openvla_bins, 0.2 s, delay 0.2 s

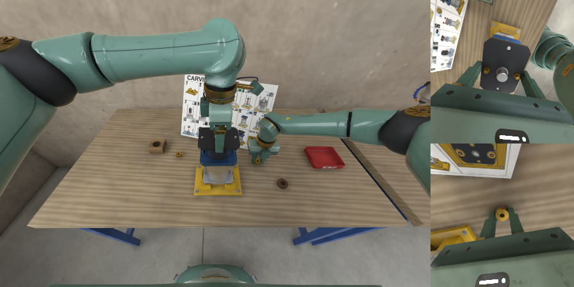R 190 78 641, 0 67 74, 100 0 0, 27. L 11 -22 407, 0 67 74, 1 74 -67, 84. Base. Head 0 48. Camera 546, 0 -67 -74

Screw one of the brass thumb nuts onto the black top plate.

128 128 128 128 128 128 0 128 130 130 128 128 128 171 128 128 128 128 128
